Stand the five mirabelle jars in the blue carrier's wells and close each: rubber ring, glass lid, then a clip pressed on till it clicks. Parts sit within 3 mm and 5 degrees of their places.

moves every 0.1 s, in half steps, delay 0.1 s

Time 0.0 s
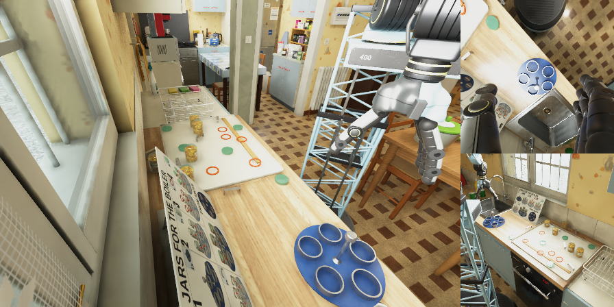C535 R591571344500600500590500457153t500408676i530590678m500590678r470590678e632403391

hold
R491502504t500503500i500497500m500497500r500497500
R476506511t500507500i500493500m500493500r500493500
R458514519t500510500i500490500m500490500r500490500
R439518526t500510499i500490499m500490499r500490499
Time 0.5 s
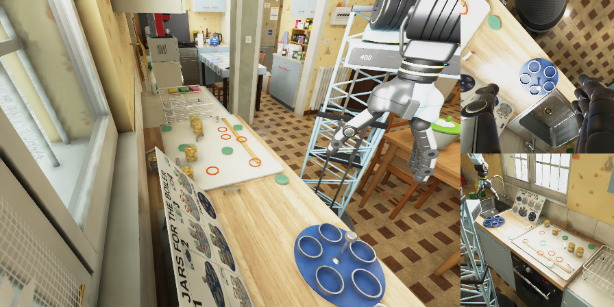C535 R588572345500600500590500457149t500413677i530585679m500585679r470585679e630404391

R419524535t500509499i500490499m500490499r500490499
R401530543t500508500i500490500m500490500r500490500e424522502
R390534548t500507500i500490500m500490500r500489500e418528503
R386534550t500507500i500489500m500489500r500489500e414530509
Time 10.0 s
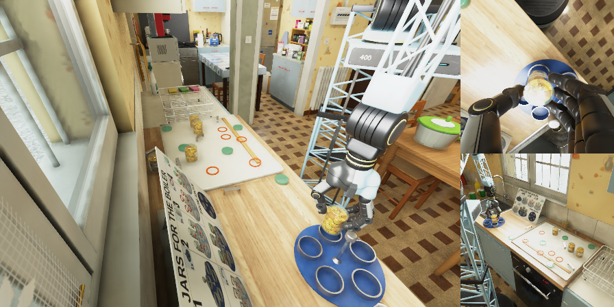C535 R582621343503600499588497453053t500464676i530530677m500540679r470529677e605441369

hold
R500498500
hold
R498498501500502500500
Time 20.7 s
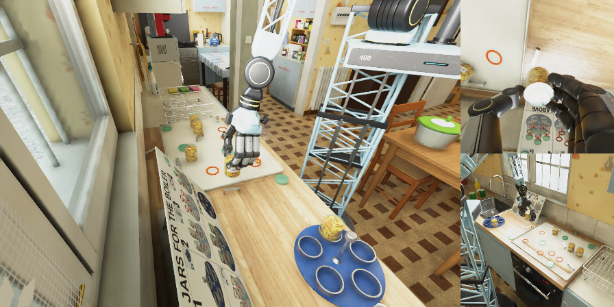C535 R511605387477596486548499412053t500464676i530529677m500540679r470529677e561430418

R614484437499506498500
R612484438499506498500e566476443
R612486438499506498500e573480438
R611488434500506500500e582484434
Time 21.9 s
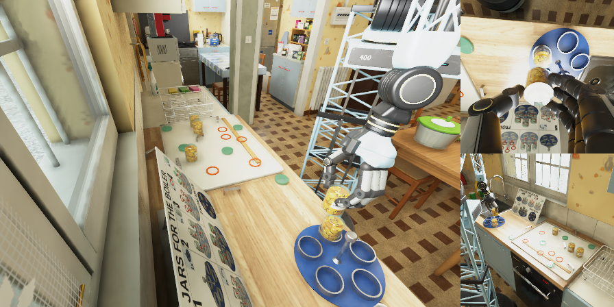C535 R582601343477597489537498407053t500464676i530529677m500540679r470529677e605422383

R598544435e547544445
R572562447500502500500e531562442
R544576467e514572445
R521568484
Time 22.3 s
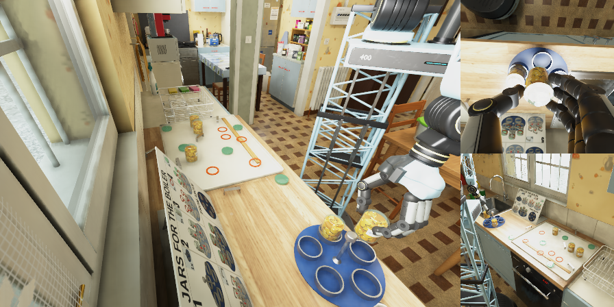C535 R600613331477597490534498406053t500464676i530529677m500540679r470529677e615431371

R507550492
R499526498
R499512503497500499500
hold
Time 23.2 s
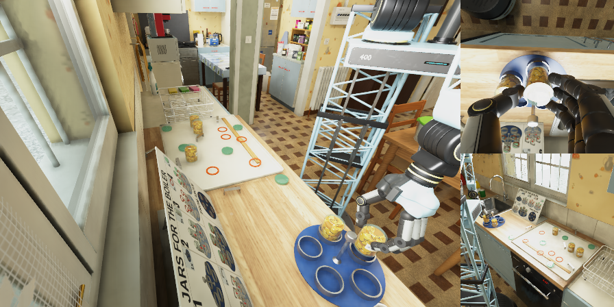C535 R602623329477597489534497406053t500464676i530529677m500539679r470529677e614442364

R500516500m500486497r500499500
R500524500t500510498
R500524500
R500522500t500509498
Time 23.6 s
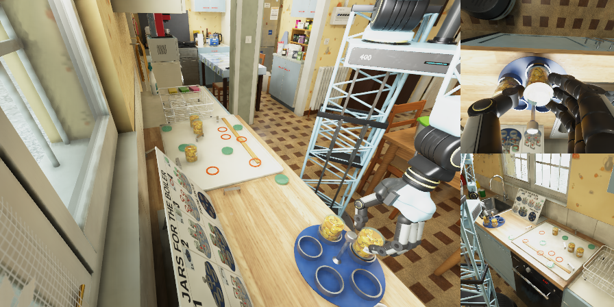C535 R602627329477597489534497406053t500464676i530529677m500539679r470529677e613446363

R501522502
R500516500
R500512500t500507499m500488498
Rt500503499m500495499
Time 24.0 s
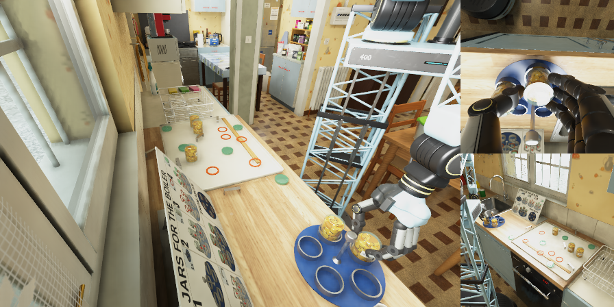C535 R602631329477597489534497406052t500464676i530529677m500539679r470529677e612450361

Rt500499500m500500501r500501500
Ri500501500m500501500
R500500500t500499500i500502500
Rt500499500m500501499r500502500
Rt500497500i500503500m500502500r500503500
Rt500493500i500508500m500506499r500508500
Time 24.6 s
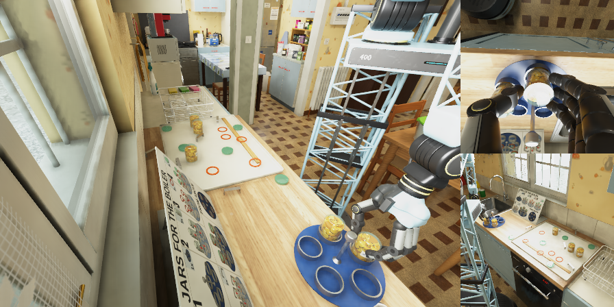C535 R602631329477597489534497406057t500462676i530530677m500542679r470530677e611451361

Rt500490500i500513501m500508500r500513501
Rt500493500i500512501m500505500
Rm500501500r500508501
Ri500504500
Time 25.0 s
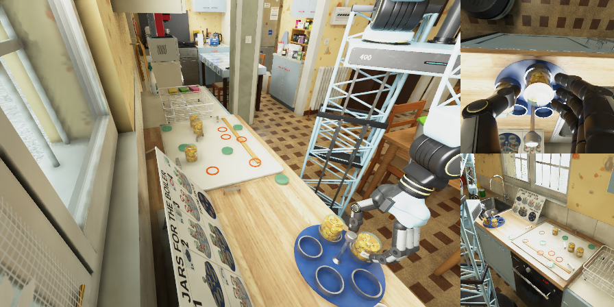C535 R602631329477597489534497406071t500454676i530542678m500548679r470542678e611451361

R500492500m500498499
R500476500m500497500
R499456503e516458515
R496434506e521438526
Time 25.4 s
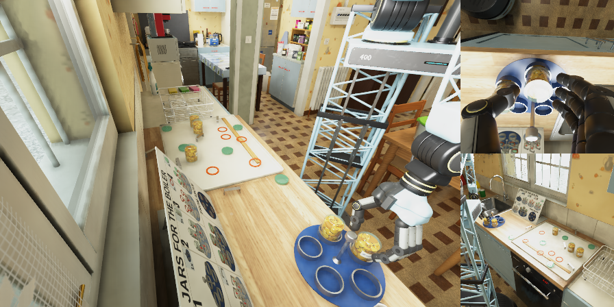C535 R602628329477597489534497406069t500453676i530545678m500546678r470544678e612449362

R480422518t500497500i500503500m500502500r500503500e515426537
R452420540502502499500e496422548
R424432559503504497500e470432555
R404452573502504495500e453450555
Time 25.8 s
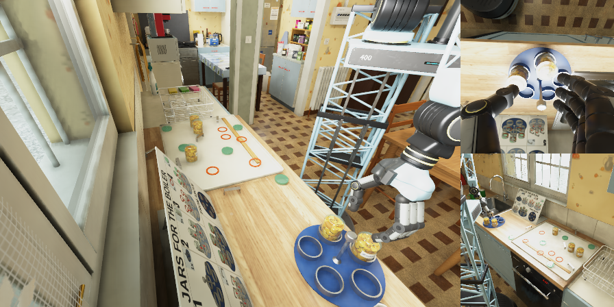C535 R595612335477597489534497406072t500452676i530547678m500547678r470547678e614434369

R398472580502504495500e445466552
R397482582505504496500e442478546
R397488582505504496500e448486539
R395492583504506494500e464492527
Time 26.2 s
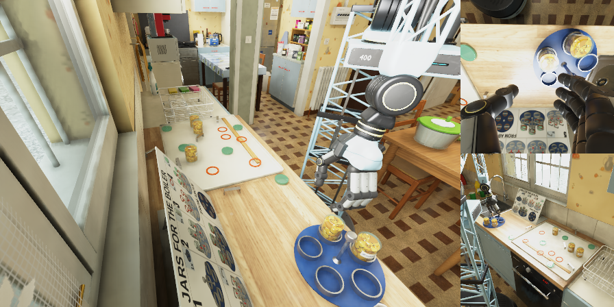C535 R574605352481598491531498405073t500451676i530547678m500547678r470547678e602425381

R397496582502506495500e479500512
R395498579502506495500e482508504
R398502580504504494500e471516504
R386504592506506493500e461522507
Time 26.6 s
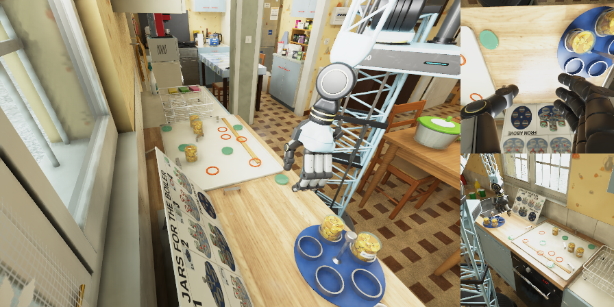C535 R554605367485599493528497404073t500451676i530548678m500547678r470547678e596425386

R380504597504506494500e454528510
R391504588504506494500e452530511
R398506580504506494500e450534512
R398508580502506495500e445538514
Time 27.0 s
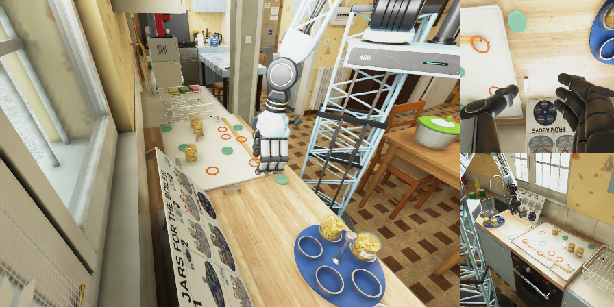C535 R529605388490599496524499403073t500451676i530548678m500547678r470547678e586430388

R394508580502506495500
R394510580502506495500
R396512581502504495500e436548527
R396512581503504497500e436552529
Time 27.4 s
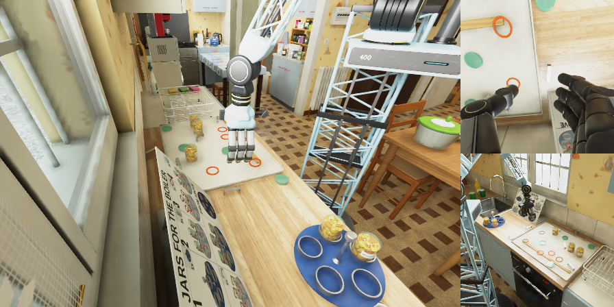C535 R507608405495600498520499402073t500451676i530548678m500547678r470547678e574439392

R395514579503504497500e436554534
R396514581501504497500e434558539
R396516581501504497500e435560545
R398520580501504497500e435564550
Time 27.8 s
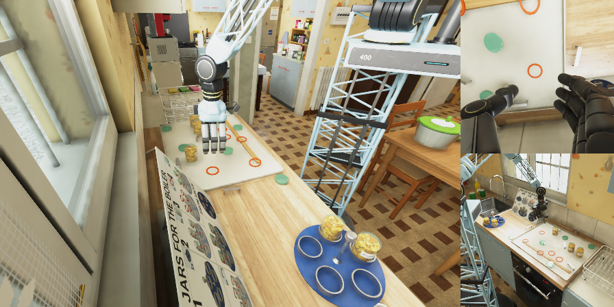C535 R485611423498600500517500402073t500451676i530548678m500547678r470547678e560451399

R403522575e438564553
R414524566500502500500e446560551
R432526553e458552543
R457526535e468542532
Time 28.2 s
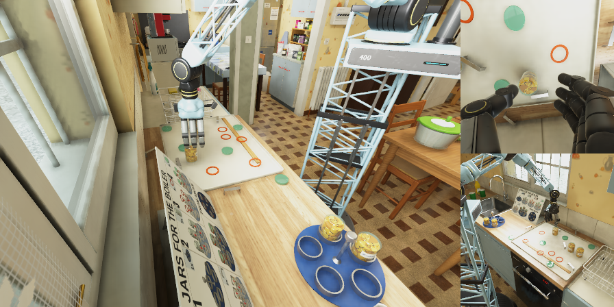C535 R466616439501600500516500401073t500451676i530548678m500547678r470547678e547465410

R477522517e483528516
R492512506e494514505
R499506503
hold
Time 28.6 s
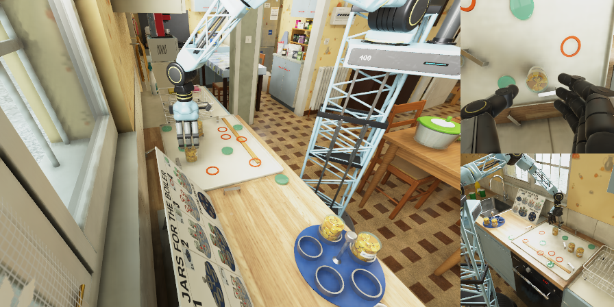C535 R461620442500600500516500401073t500451676i530548678m500547678r470547678e543472415

R502500499
hold
hold
hold
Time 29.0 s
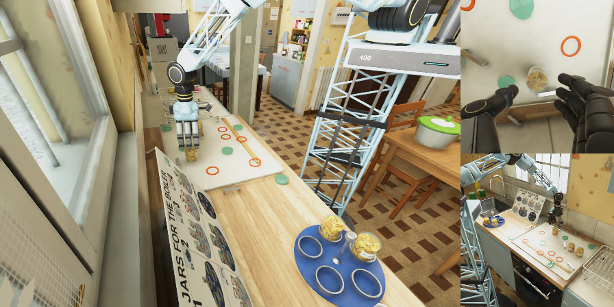C535 R461620442500600500515500401073t500451676i530548678m500547678r470547678e543472415

R500518500
R500536500
R500546500
R498544501
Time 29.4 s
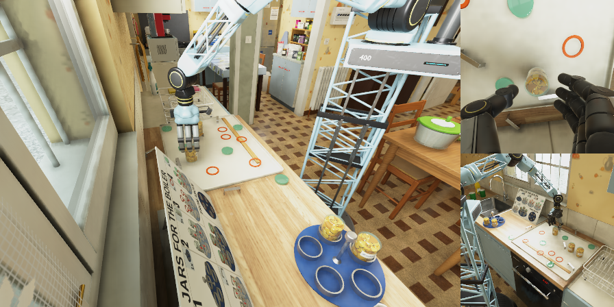C535 R461625442500600500515500401073t500451676i530548678m500547678r470547678e542475415

R502536499
R502524499
R500512500
R500504500
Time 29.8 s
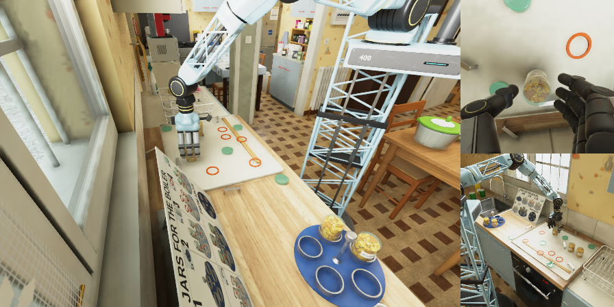C535 R461632442500600500515500401073t500451676i530548678m500547678r470547678e540480416

hold
Rt500502500i500498500m500498500r500498500
Rt500505500i500495500m500495500r500495500
Rt500509500i500491500m500491500r500491500
Rt500511500i500489500m500489500r500489500
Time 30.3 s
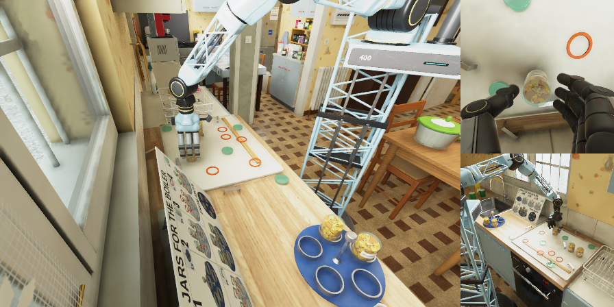C535 R461632442500600500515500401068t500453676i530545678m500545678r470544678e540481417

Rt500507500i500494500m500494500r500494500
Ri500498500
Rt500508498i500498499m500497499r500498499
Rt500513497i500495499m500494499r500495499
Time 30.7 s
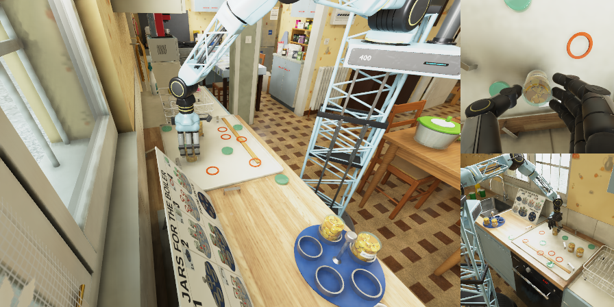C535 R461632442500600500515500401055t500460676i530537678m500538678r470537678e540481417

R500498500t500513497r500495499
R500490500t500514497i500494499m500489498r500493499e502498495
R500480500i500495499m500486497e504490494
R499468498t500511498i500495500m500484497r500495500e506478495
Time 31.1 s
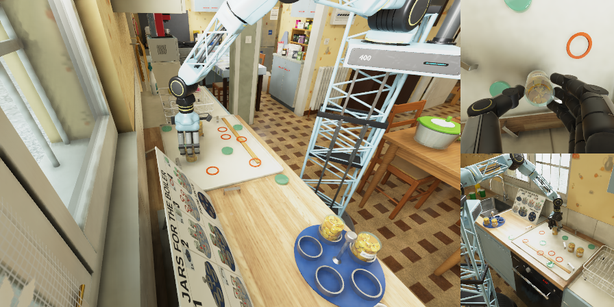C535 R461631442500600500515500401052t500465675i530532677m500541679r470531677e540480416

R502462499t500511498m500483497r500497500e505472497
R503470501t500512498i500497500m500482497e505478497
Rr500498500e502492499
Rt500510498m500486498r500499500
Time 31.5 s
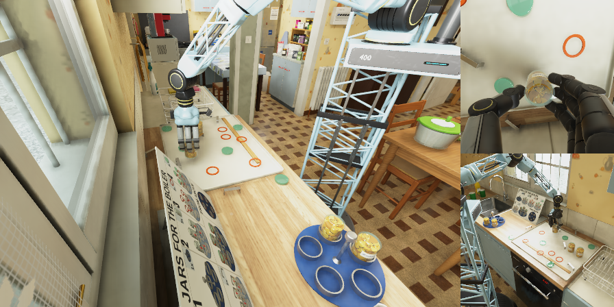C535 R461625442499600500516500401052t500465675i530529677m500540679r470527677e542475415

Rt500508498i500499500m500487498r500501500
R502496499t500506499i500501500m500488498r500502500
R514482487t500505499i500502500m500489498r500503500
R531470471t500504499
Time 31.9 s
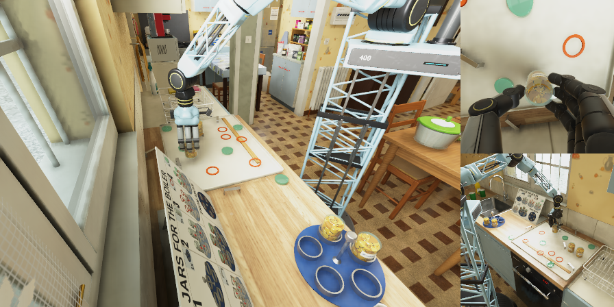C535 R462624442500600500515500401053t500465676i530529677m500541679r470528677e542475415

R556468444e535454456
R576474421t500505499m500486497e549450440
R586480410499500498500t500508498i500499500m500486497r500499500e556454435
R586486410t500509498i500498500m500486497r500498500
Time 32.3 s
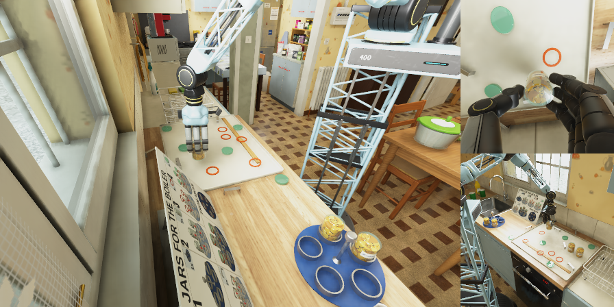C535 R474619429499600500516500401053t500464676i530531677m500540679r470530677e549466407

R587490412t500510498
R587490412e561468441
R586492410t500509498m500487498
R585492408499502498500t500508498m500489498
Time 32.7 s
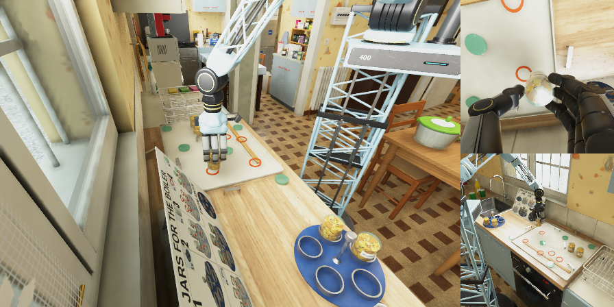C535 R492617409500600499515499401052t500464676i530529677m500540679r470528677e561457394

R587494412t500507498i500501500r500501500e563478449
R585494412t500506499e566482448
R587496412499500498500m500489498e567486449
R587498412m500488498
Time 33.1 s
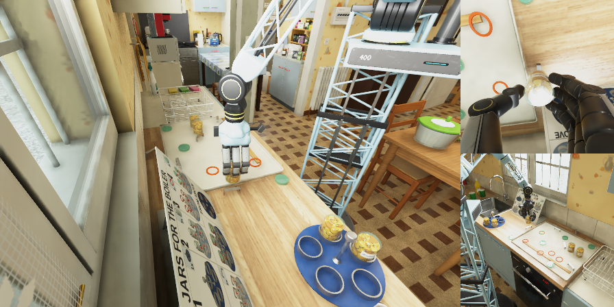C535 R510616390500600499514499401053t500464676i530530677m500540679r470528677e575452383

R586498410499500498500m500487497
R586498410e570492457
R586498410499500498500e575494457
R587500412e576498459
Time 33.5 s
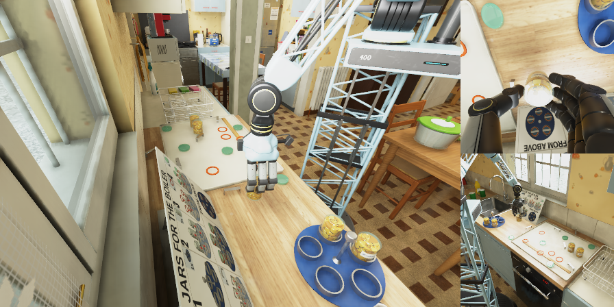C535 R529616370501600499514498401053t500463676i530530677m500539679r470529677e590449373

R585502412e576500461
R585504412e577504462
R585504412497500499500e576508465
R585506412e575512468
